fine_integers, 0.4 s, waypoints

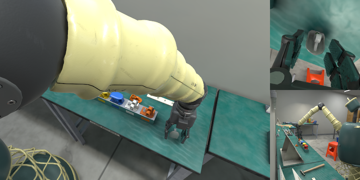R 684 -523 46, -17 -9 -98, 44 -90 0, 52. Base. Camera 377 -571 637, 48 42 -77, 67 -74 1
68359,-52277,4561,30030,6974,-2925,5159,0,0,0

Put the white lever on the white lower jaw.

67209,-52817,3653,30881,7150,4457,5160,-6,0,-4
